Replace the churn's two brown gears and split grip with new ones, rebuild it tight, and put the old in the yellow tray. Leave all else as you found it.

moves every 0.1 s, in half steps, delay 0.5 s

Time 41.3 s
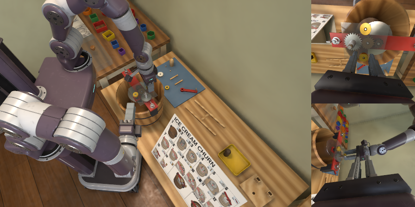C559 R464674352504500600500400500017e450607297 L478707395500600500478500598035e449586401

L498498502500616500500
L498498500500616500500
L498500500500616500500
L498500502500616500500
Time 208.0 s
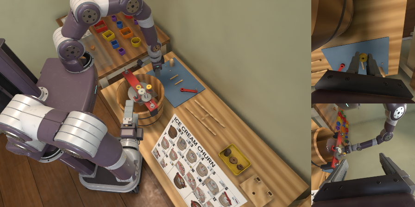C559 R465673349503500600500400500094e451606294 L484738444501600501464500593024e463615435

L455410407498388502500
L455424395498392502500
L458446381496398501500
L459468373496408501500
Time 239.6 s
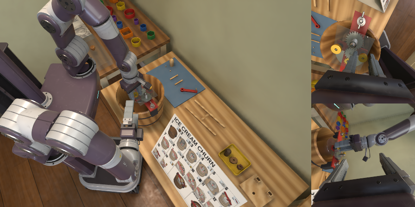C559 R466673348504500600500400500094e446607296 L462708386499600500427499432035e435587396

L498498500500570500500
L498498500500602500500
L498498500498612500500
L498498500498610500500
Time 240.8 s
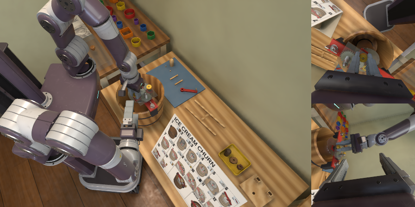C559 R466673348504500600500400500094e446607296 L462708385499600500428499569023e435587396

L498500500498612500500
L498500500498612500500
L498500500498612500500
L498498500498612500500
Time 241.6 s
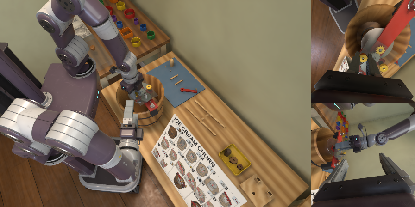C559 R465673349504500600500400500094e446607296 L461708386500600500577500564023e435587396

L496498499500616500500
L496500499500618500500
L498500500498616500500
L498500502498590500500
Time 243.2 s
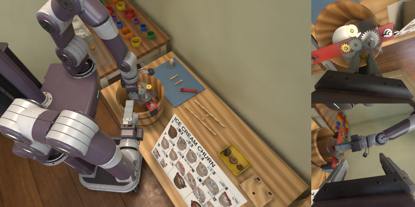C559 R465673349504500600500400500094e446607296 L461708386499600500504500400024e435587396

L498498500500520500500
L498498500500538500500
L498498500500530500500
hold
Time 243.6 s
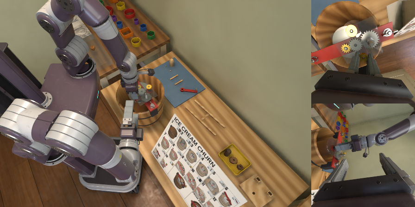C559 R465673349504500600500400500094e446607296 L461708386499600500503500400024e435587396

hold
L498498498498500500514
L498498498498500500512
hold
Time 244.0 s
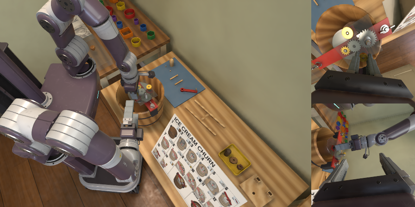C559 R466673349504500600500400500094e446607296 L461708386499600500484500401023e435587396

L498500502
L498496502
L498476502
L498454502
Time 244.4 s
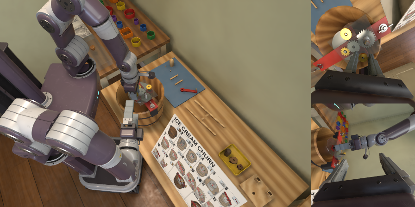C559 R466673349504500600500400500094e446607296 L462708385499600500484499401035e435587396

L500450502
L498460500
L498478500
hold
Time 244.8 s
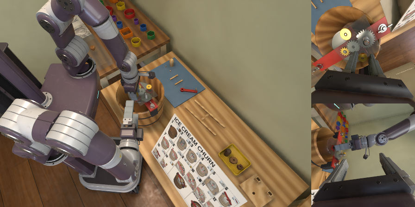C559 R466673348504500600500400500094e446607296 L462706385499600499484499401035e433586397

hold
hold
hold
hold
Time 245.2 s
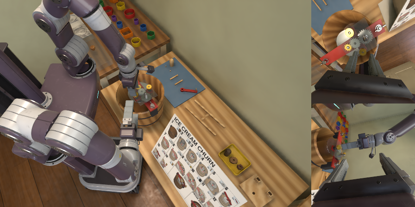C559 R465673348503500600500400500094e446607296 L462698385499600499484499401035e427582399

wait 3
R498500502 L498500502
Re507500497 Le509494495
Re513498496 L498500502e518488491
Re515496495 Le524484490
Re515498495 Le524484490
Re513496494 Le522484490
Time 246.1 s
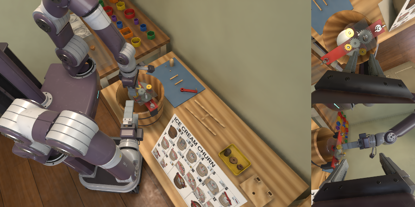C559 R466673348504500600500400500094e446607296 L462698385499600499484499401035e427582399

Re511496496 Le518488491
R496498501e507496497 L498496500500500498500e509492495
hold
hold
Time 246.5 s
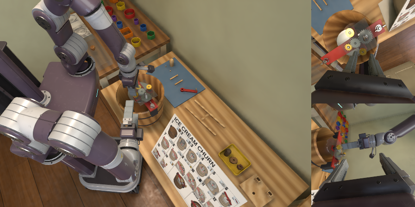C559 R466673349503500600500400500094e449607295 L462698386499600500484499401035e432579397

L498498502
hold
hold
L498492500500484500500
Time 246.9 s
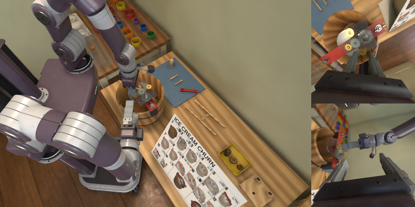C559 R465673349503500600500400500094e450606294 L462698385499600500484500401035e434577396

L500482502500468500500
L508476510500462500500
L521474518500458500505
L543482534500434500500
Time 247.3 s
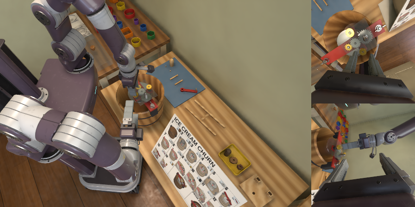C559 R465673349504500600500400500094e450606294 L462698386499600500484500401035e434577396

L563494547502410500500
L574510555502398500497
L580524556502394500500
L580540556502394498500
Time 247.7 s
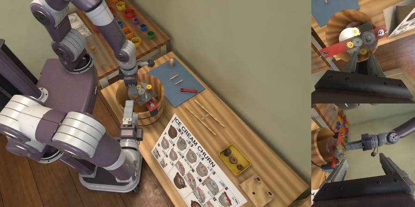C559 R465673348504500600500400500094e450606294 L464693387500600499511500401039e432575398

L580554556502394498500
L579568558502394498500
L577576558502396498500
L575582558502394498500
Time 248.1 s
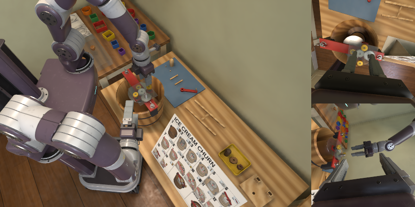C559 R465673349504500600500400500094e450606294 L479695398499600499574500433037e442579403

L572586555502394498500
R498498500 L566594552502396498500
L557600548503402496500
L547608545503408496500
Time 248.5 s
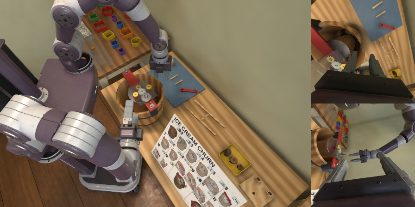C559 R465673349504500600500400500094e450606294 L497709410499600499600501506037e459593410

L541610542502416498500
L533602534502436498500
L526588527501458496500
L517564519501478496500
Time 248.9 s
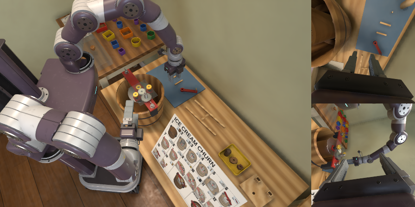C559 R466673349504500600500400500094e450606294 L512729421499600499567501574037e473614417

L508540512
L503518505
L500506500500500498500
hold
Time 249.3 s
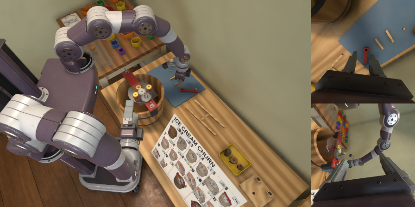C559 R466673349504500600500400500094e450606294 L519751429499600500525501597037e479637422

L498498500
L498500500
L498516502
L498532502
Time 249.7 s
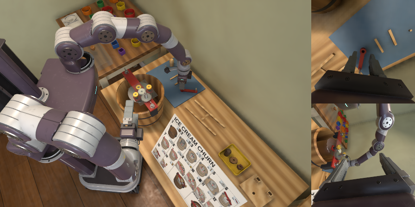C559 R465673349504500600500400500094e450606294 L521756431499600500521500598037e479644423

L498540500500498498500
L498540498
L498534498
L498524500
L498512500
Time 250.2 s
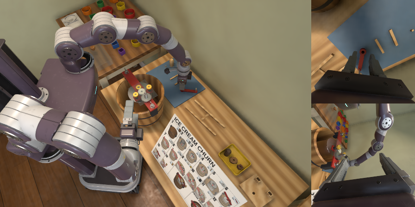C559 R465673349504500600500400500094e450606294 L521760431499600500521500598037e479647423

hold
hold
L498498500502500500463
hold
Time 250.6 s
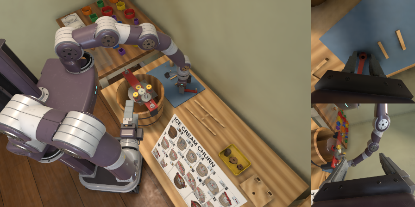C559 R466673349504500600500400500094e450606294 L521768431500600500520500598037e479655423

L498498500500500500500
hold
L498496500
L498486500
